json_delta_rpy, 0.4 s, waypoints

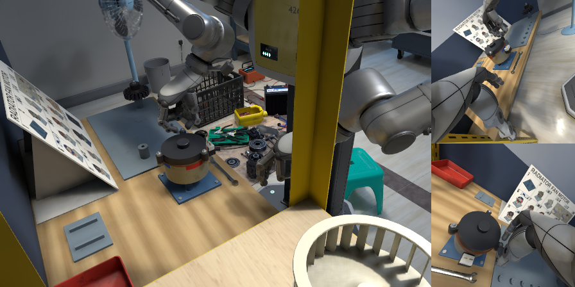R 491 -23 109, 0 -1 -100, 91 -41 0, 7, tips 17 34 123, 18 68 124, 7 47 80, -11 43 71. L 428 266 67, 0 0 -100, -56 83 0, 104, tips 9 10 133, 26 -112 134, 7 -112 135, -11 -43 71. Base. Camera 901 583 553, -53 -63 -56, -72 69 -8

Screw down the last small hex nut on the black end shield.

{"right": {"position": {"x": 0.4, "y": 0.3, "z": 0.8}, "rotation": {"roll": 0.4, "pitch": 0.3, "yaw": 27.4}, "thumb": {"thumb_x": 0.0, "thumb_y": -0.1, "thumb_z": 0.0}, "index": {"index_x": 0.0, "index_y": -0.2, "index_z": -0.1}, "middle": {"middle_x": 0.0, "middle_y": 0.1, "middle_z": 0.2}, "ring": {"ring_x": 0.0, "ring_y": -0.1, "ring_z": -0.8}}, "left": {"position": {"x": 0.2, "y": 0.0, "z": 0.0}, "grip": 0.99, "thumb": {"thumb_x": -0.4, "thumb_y": 0.2, "thumb_z": 0.6}, "index": {"index_x": 0.0, "index_y": -0.2, "index_z": 0.0}, "middle": {"middle_x": 0.4, "middle_y": -0.8, "middle_z": 0.4}, "ring": {"ring_x": 0.0, "ring_y": 0.0, "ring_z": 0.1}}}
